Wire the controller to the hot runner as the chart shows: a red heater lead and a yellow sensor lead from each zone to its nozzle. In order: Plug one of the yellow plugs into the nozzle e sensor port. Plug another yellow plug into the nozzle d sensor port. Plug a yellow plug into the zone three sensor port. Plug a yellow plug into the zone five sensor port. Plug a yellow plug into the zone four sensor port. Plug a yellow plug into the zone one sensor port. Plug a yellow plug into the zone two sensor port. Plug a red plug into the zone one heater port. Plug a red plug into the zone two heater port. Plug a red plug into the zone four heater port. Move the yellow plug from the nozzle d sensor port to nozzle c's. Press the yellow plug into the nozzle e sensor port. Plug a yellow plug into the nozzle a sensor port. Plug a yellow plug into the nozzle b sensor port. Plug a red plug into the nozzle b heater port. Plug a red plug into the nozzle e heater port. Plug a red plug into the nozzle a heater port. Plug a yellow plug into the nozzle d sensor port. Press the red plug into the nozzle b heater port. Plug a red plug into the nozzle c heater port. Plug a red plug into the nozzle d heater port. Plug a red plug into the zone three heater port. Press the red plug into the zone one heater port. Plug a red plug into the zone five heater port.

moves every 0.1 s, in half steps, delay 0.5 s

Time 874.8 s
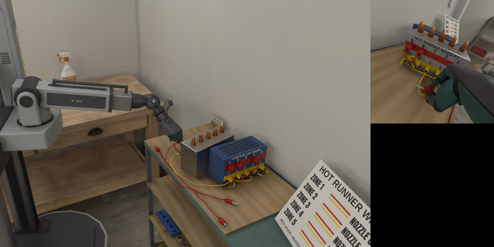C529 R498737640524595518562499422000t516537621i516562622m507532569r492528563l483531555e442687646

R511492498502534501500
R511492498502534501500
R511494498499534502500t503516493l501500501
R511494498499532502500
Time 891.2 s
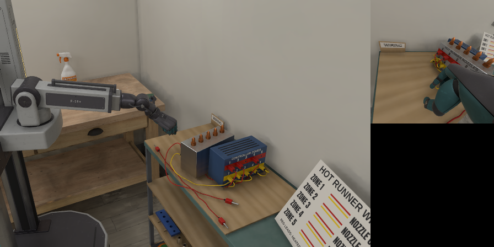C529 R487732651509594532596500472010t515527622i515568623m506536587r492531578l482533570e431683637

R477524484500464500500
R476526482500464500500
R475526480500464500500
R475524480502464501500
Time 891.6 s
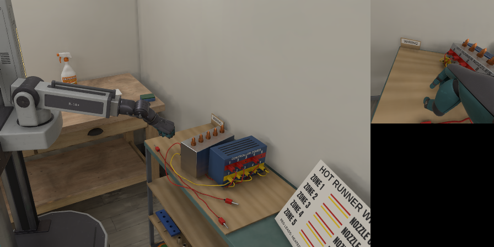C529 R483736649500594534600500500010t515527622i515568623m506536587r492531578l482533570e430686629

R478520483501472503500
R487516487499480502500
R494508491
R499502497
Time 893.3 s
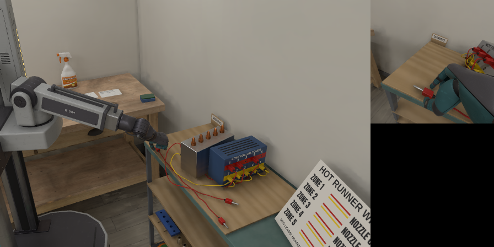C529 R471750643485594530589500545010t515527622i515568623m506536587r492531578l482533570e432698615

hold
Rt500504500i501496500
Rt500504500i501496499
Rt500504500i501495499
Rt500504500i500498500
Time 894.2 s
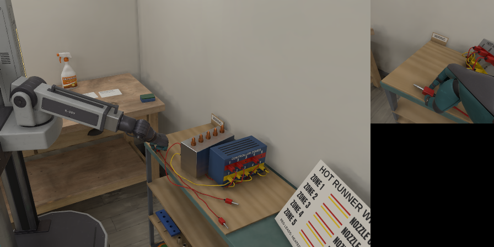C529 R471752643485594530589500545002t515533622i516563622m506536587r492531578l482533570e432699615

Rt506537477i508459479m500498496r500499496l502500496
Ri508459478m500498496r500499496l501499496
Rm500499496r500499496l501499496
Rm500499496r500499496l501499496
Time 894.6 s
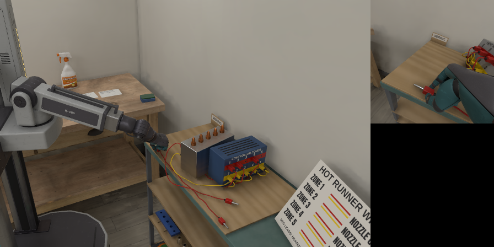C529 R471752643485594530589500545000t515536621i516563622m506536586r492531577l482532570e432699615

R503498499m501499496r500499496l501500496
R509482504500508500500m501499496r500499496
R516464508500516500500t506536477m500499496r500499496l500500498
R523458513500526500500m500499496r500500496l500500498
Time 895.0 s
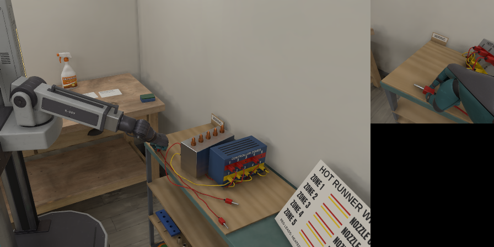C529 R471752643485594530589500545000t515538621i516562622m506533580r492529572l483531564e432699615

R527462514498532499500
R529470515498534499500m500500497r500500497
R527478514500536500500
R524482511500536500500
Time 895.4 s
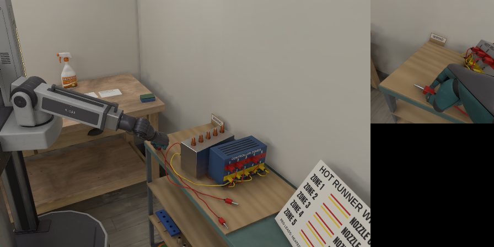C529 R473749644486594531591500541000t515538621i516562622m507532576r492528568l484531559e432698615

R524484511500536500500
R522486510500534500500
R520488509500534500500
R518488505500536500500
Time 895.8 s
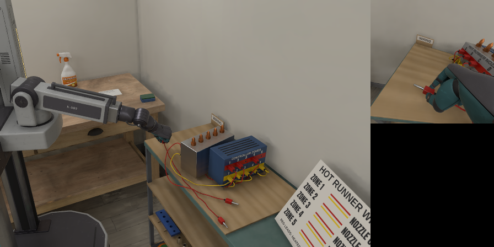C529 R479741647494594533598500518000t515538621i516562622m507532572r492528565l483530557e431691622

R517488504498534499500
R518488502498534499500
R518490502500536500500
R518490502500536500500
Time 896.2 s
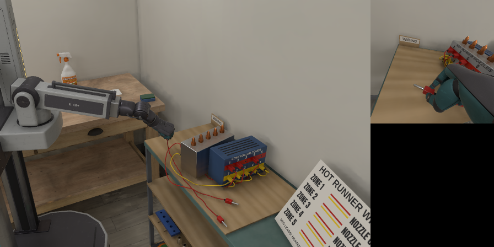C529 R484738649502594533600501492000t515538621i516562622m507532571r492528565l483530557e430688629

R518488502500536500500
R517488500500536500500
R517490497500534500500
R517492497500534500500
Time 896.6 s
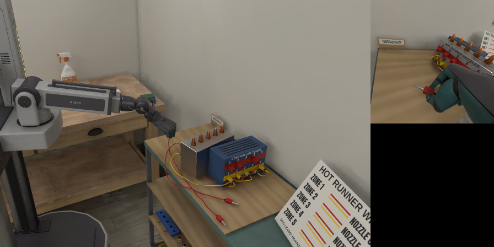C529 R488735650511594531594500466000t515538621i516562622m507532571r492528565l483530557e430685637

R517492497500536500500
R515492496500536500500t506535478m500500499r499501498
R514494493500534500500
R513494492500534500500
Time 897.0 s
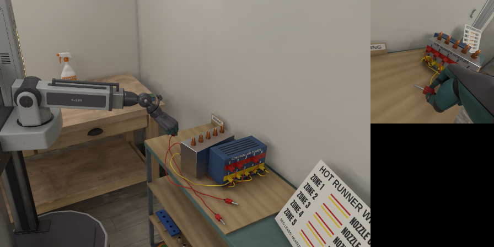C529 R491733650519594527581500442000t515538621i516562622m507532571r492528565l483530557e433683644

R511494491499536502500
R511494491499536502500
R511494491500534500500
R511494488500534500500
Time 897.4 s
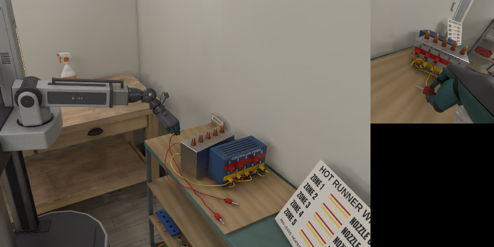C529 R495731649526594522563501422000t515538621i516562622m507532571r492528564l483530557e437682651

R509494487500534500500
R511494488502534501500
R512496486501534503500
R512496486499536502500
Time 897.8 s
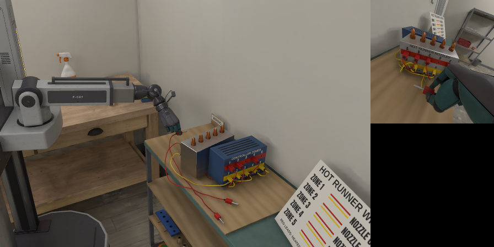C529 R497729647531594514540501408000t515538621i516562622m507532570r492529564l483531557e443681656

R512496486500536500500
R512496486502534501500
R510498485502534501500
R510500485500534500500
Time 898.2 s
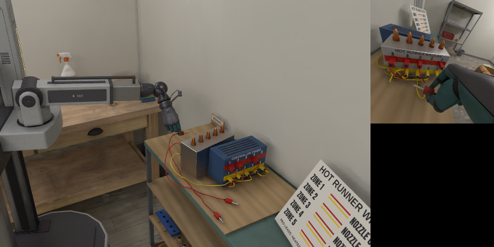C529 R499728644533594506514502401000t515538621i516562622m507532570r492529564l483531557e450680660

R510500485500534500500
R508500484502534501500
R507502483502534501500
R507502483502536501500
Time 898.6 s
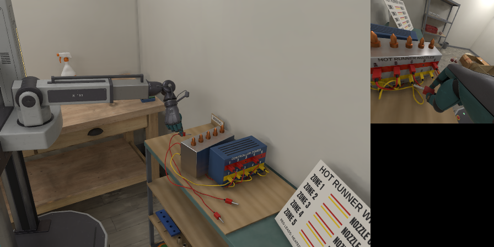C529 R501727641533594498487502401000t515538621i516562622m507532570r492529564l483531557e460679663

R510502482500536500500
R510502482500534500500
R509504480503534499500
R512504479503534499500
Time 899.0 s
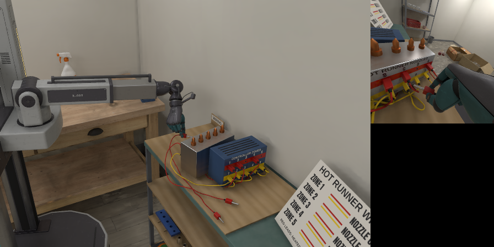C529 R503727637532594490462503407000t515538621i516562622m507532570r492529564l483531557e469678663

R512502479503534499500t507534479i509458477
R511502481503526499500
R509502487500518500500
R504502493500510500500
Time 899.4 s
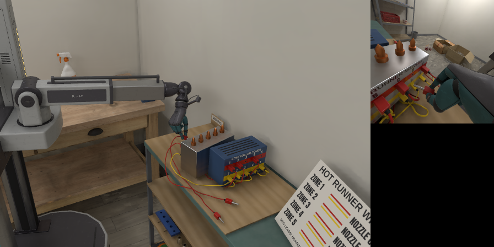C529 R504727633529594482439504421000t515538621i516562622m507532570r492529564l483531557e479679661

hold
hold
hold
hold
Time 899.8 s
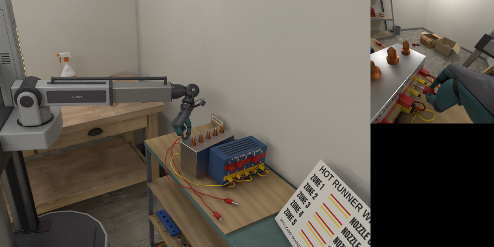C529 R506728629525594478424505435000t515538621i516562622m507532570r492529564l483531557e488679656

R498498496498502499500
hold
R501500496
R503500495
R504500493
R504500493
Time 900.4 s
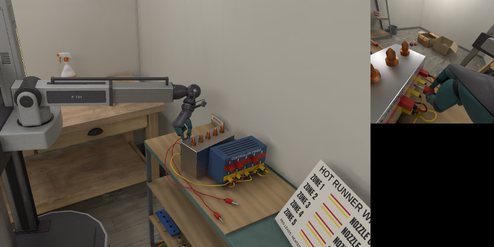C529 R507728628524594477421505439000t515538621i516562622m507532570r492529564l483531557e490679655

R503500495
R503498495
R505498496
R505500496
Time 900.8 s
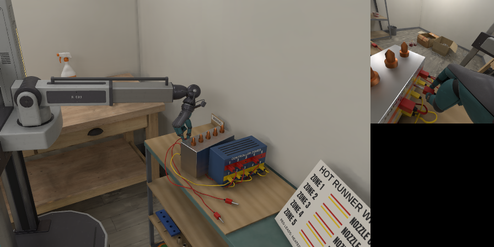C529 R506728628525594476421505440000t515538621i516562622m507532570r492529564l483531557e490679655

R503502495
R503500495
hold
hold
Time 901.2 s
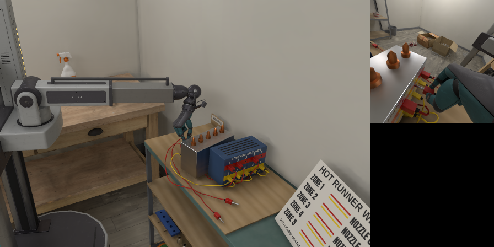C529 R507728627525594476421505440000t515538621i516562622m507532570r492529564l483531557e490679654

hold
R501500498
R503500495
R506500492
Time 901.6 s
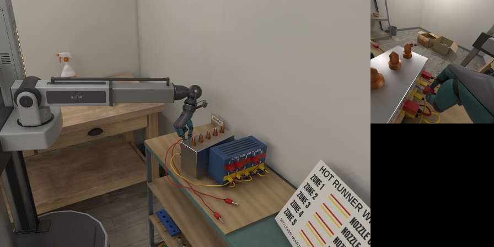C529 R508728626525594476421505440000t515538621i516562622m507532570r492529564l483531557e491679653

R506500492
R507500493
R508502491
R510502490t506534480
R507500490
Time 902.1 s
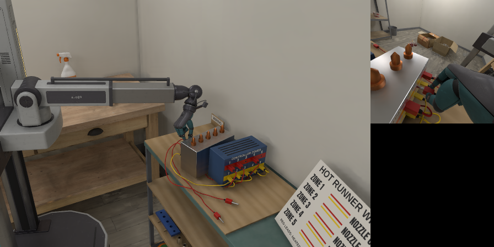C529 R508728625525594476421505440000t515538621i516562622m507532570r492529564l483531557e492679653

R507500490
R510500490
R510502490
R511502491
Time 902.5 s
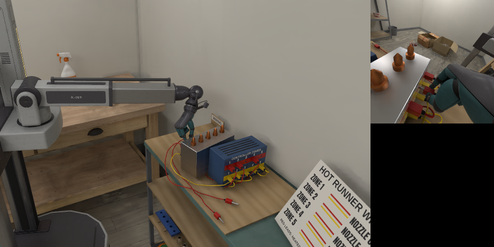C529 R509728624524594476421505440000t515538621i516562622m507532570r492529564l483531557e493679652

R514502490
R515502488
R514502490t508533481
R513502492
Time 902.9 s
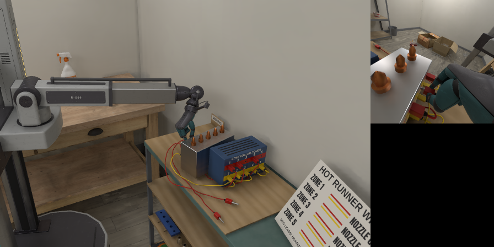C529 R510728623524594476420505440000t514538621i516562622m507532570r492529564l483531557e494679651

R514502493
R516502491
R501502498500500500500t508531482i510456476
hold
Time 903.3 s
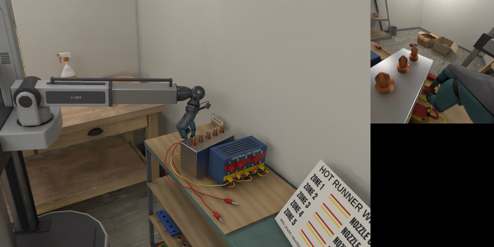C529 R511728622524594476420505440000t514538620i516562622m507532570r492529564l483531557e495679650

hold
hold
hold
hold
